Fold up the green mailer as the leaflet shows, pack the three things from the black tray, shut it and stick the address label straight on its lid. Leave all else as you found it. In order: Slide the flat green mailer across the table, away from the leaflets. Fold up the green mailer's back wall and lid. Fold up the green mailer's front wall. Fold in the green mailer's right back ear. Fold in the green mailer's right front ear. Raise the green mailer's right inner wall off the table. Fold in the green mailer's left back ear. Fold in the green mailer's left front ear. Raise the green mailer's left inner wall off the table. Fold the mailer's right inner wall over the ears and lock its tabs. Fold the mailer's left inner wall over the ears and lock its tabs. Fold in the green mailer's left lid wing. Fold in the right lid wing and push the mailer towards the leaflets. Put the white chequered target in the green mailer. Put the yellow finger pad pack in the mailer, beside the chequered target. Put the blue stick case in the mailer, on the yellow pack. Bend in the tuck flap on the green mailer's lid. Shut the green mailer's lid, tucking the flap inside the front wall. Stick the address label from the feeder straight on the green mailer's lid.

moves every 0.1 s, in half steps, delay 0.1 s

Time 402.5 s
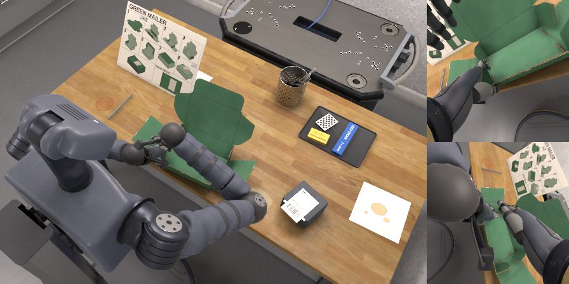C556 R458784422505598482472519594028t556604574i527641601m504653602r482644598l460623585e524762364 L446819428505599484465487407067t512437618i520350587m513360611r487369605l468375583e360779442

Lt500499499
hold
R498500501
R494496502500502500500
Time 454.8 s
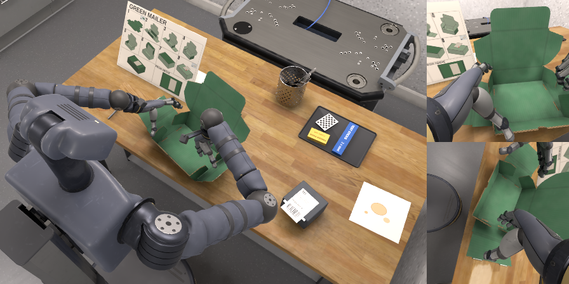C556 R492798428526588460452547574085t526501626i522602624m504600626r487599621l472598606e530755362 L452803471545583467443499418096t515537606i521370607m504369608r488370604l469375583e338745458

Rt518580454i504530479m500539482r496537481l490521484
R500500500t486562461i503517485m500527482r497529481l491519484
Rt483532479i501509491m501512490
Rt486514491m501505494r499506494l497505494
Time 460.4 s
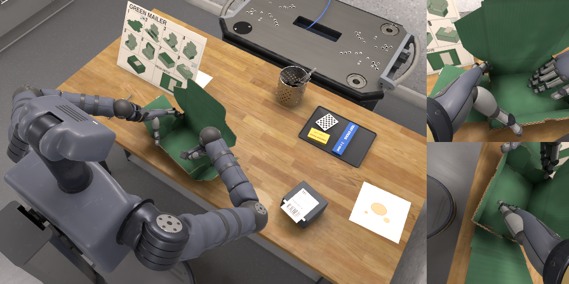C556 R489822431523591466451541577029t556604574i527641600m504654602r482645598l460621588e525765359 L452817470543583464441496420096t530532612i522370607m502369608r488370604l469375583e341750457

Rm502483515
Lt494498502m506505503
hold
L506510501t496497502
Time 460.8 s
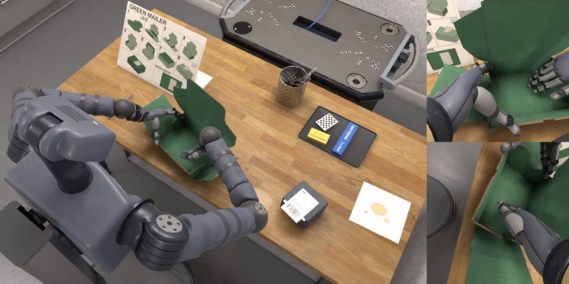C556 R489822431523591466451541577029t556604574i527642600m504654601r482645598l460621588e525765359 L452816470543583464441495420096t527532613i522370607m502369608r488370604l469375583e342750457

Rl500499501 L508510504
Rl500502497 L509510506
L509510506499502498500
L508514504500502497500
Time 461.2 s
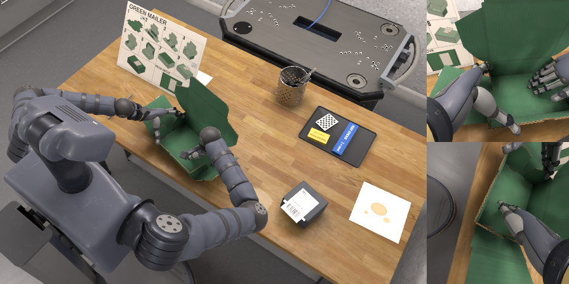C556 R489822431523591466451541577029t556604574i527642599m504654601r482645598l461620589e525765359 L453816471543583464441496420096t528531613i523370607m501370608r488370604l469375583e342750458

L506516501504502495500
L503518498505502494500
Rm501483516 L501518494504502495500
L499518491
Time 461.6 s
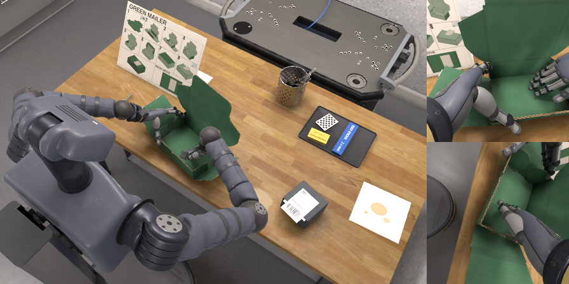C556 R489822431523591466451541577029t556604574i527642599m504653602r482645598l461621588e525765359 L453817471546582467441501419096t529531613i522370607m501371609r488370605l469375583e342752456

L497518490t493498502
L499518491
L501516494
Lm506505503
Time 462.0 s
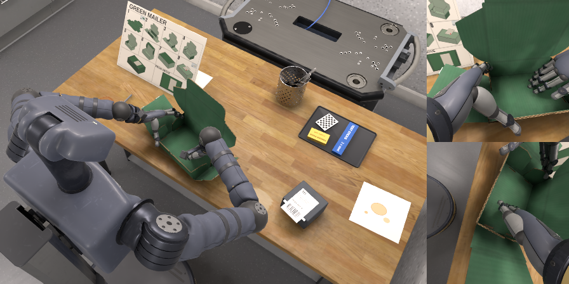C556 R489822431524591466451541577029t556604574i527642599m504654602r482645598l461621588e525765359 L452817470546582466440501420096t529531613i522370608m501369608r488370604l469375583e340752455

L503516498503500498500i494499499
hold
hold
Rm502483515
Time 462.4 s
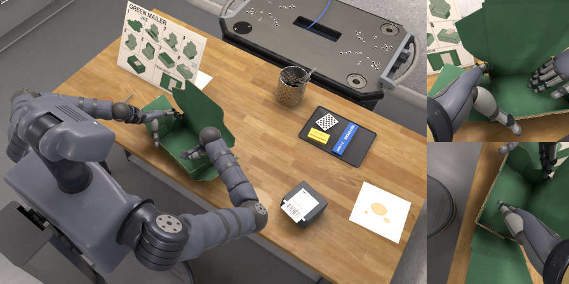C556 R489822431524591466451541577029t556604574i527642599m504653602r482645598l461621588e525765359 L452817469547582466440501420096t529532613i522370608m501369609r488370604l469375583e340752455

R507508490
R507490490e501482519
R505462494485500493500
R499432498486502495500m501488510
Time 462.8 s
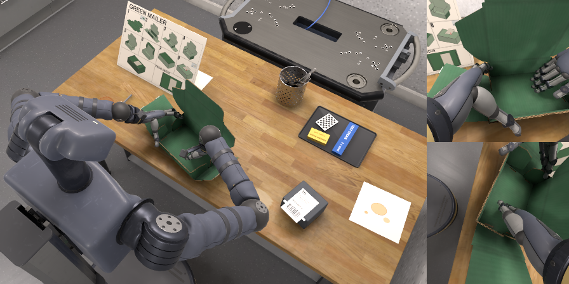C556 R489819430525590463451544575024t556604574i527642599m506643612r482645598l461621588e525764359 L452817470547582466440501420096t529532612i522370608m501369609r488370605l469375583e340752455

R498412497m499506495
R507412483497504500500m499513488
R521420468504506502500m499514487l500499501
R529430455508508504500l499502497
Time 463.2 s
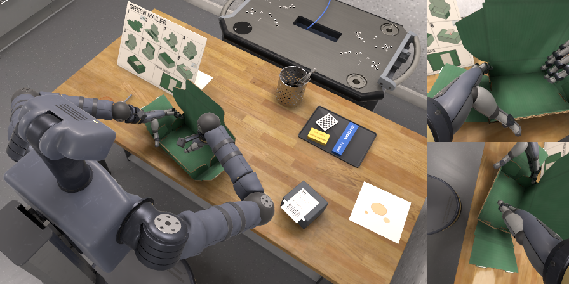C556 R490801427525588460454547575026t556604574i527642599m505647608r482645598l461621588e529757361 L452817470547582466440501420096t529532612i522370608m501369609r488370605l469375583e340752455

R535442443510512507500m499504496
R541458434514514509500
R543476427520518510500
R545494418523520511500
